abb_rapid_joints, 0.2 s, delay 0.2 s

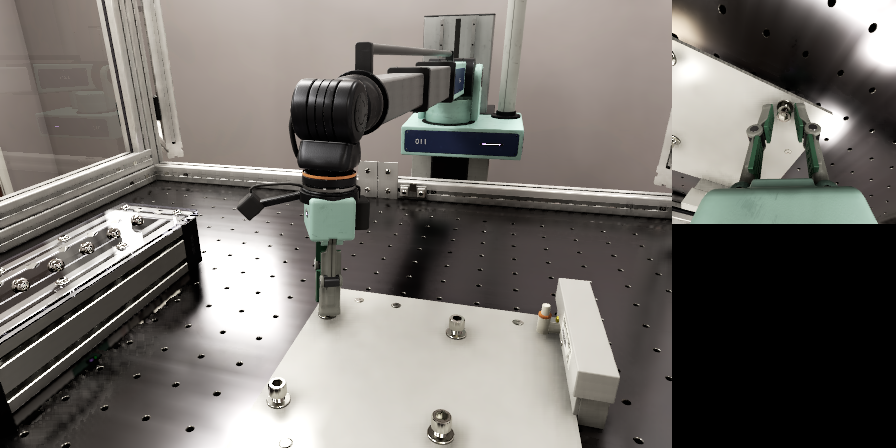R joints 2 94 294 294 -1 -88 -119, 1117 -43 37, 10 -2 -99, -89 -45 -8, 27. Torso joints 548. Base. Camera 1622 137 356, -88 -29 -38, -30 95 -3
MoveAbsJ [2.1,94.1,294.5,293.8,-0.9,-88.4,-119.0], vmax, fine, tool0;
g_MoveTo 26.9;
Set_torso [547.9];
Set_base [0.0,0.0,0.0];

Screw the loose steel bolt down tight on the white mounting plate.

MoveAbsJ [2.1,94.1,294.2,293.5,-1.0,-88.3,-168.4], vmax, fine, tool0;
Set_base [0.0,-0.2,0.0];
